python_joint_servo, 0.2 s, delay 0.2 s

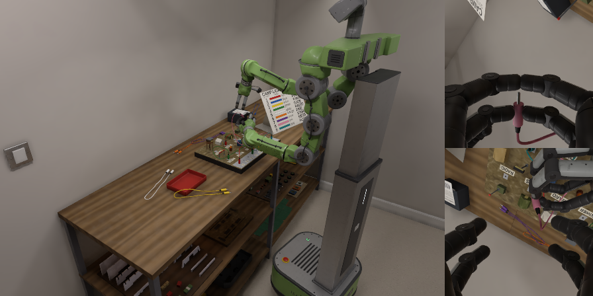R joints -44 26 69 22 22 -134 -40, 564 115 322, 41 -22 -89, -46 79 -41, 70, tips 18 -43 146, 18 43 146, -18 43 147, -18 -43 147. L joints 10 -16 13 97 109 -58 -124, 558 89 218, 76 -64 9, 53 55 -64, 0, tips 19 7 130, 18 -4 130, -18 -12 129, -18 11 129. Torso joints 817. Base. Camera -590 1377 921, 64 -61 -47, -69 -72 0
right.servo_j([-0.766, 0.454, 1.199, 0.381, 0.392, -2.338, -0.695])
right.gripper.move(0.070)
right.move_thumb(0.018, -0.043, 0.146)
right.move_index(0.018, 0.043, 0.146)
right.move_middle(-0.018, 0.043, 0.147)
right.move_ring(-0.018, -0.043, 0.147)
left.servo_j([0.173, -0.278, 0.229, 1.688, 1.900, -1.012, -2.160])
left.gripper.move(0.000)
left.move_thumb(0.019, 0.007, 0.130)
left.move_index(0.018, -0.004, 0.130)
left.move_middle(-0.018, -0.012, 0.129)
left.move_ring(-0.018, 0.011, 0.129)
torso.move(0.817)
base.move(0.000, 0.000, 0.000)

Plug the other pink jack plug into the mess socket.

right.servo_j([-0.758, 0.611, 1.057, 0.210, 0.571, -2.490, -0.712])
right.gripper.move(0.071)
right.move_thumb(0.018, -0.042, 0.146)
right.move_index(0.018, 0.043, 0.147)
right.move_middle(-0.018, 0.043, 0.146)
left.servo_j([0.172, -0.279, 0.230, 1.689, 1.899, -1.013, -2.158])
left.move_thumb(0.019, 0.000, 0.126)
left.move_index(0.018, 0.007, 0.122)
left.move_middle(-0.018, -0.003, 0.124)
left.move_ring(-0.018, 0.002, 0.124)
